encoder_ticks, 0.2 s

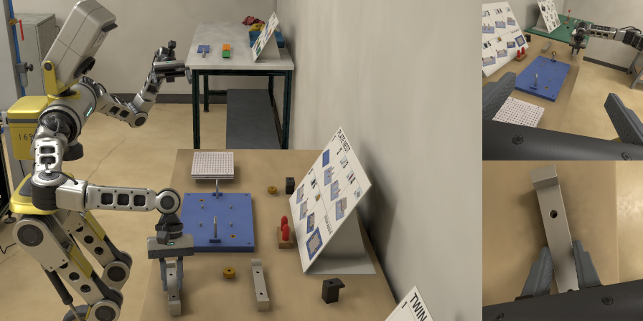R joints 63 79 -68 81 -116 83 85, 418 -602 26, 5 -37 -93, -99 -14 1, 26. L joints 37 43 11 117 -62 86 -25, 373 192 320, 20 -96 -22, -98 -19 -5, 110. Torso joints 379. Base. Camera 532 -1764 869, 4 92 -40, 100 -4 1
2766,2944,1280,2967,725,2997,3019,26,2471,2541,2178,3375,1341,3032,1759,110,379,0,0,2048

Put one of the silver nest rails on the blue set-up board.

2793,2942,1300,3014,742,3039,2964,0,2470,2541,2179,3374,1341,3032,1759,110,379,0,0,2048
